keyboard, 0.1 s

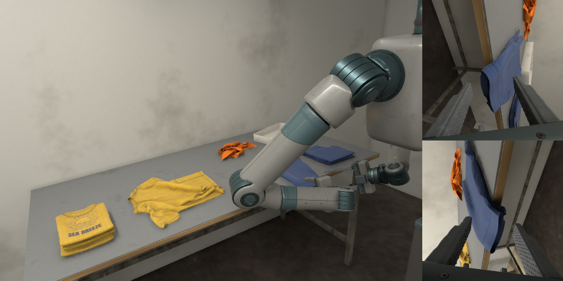R 475 641 1146, -72 35 60, 18 93 -33, 70. L 368 640 1084, -12 35 93, -18 -93 33, 70. Base. Camera 665, -3 34 94, 100 8 0

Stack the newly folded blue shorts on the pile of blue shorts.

R> a3 f1 w3 L> a1 f1 w3
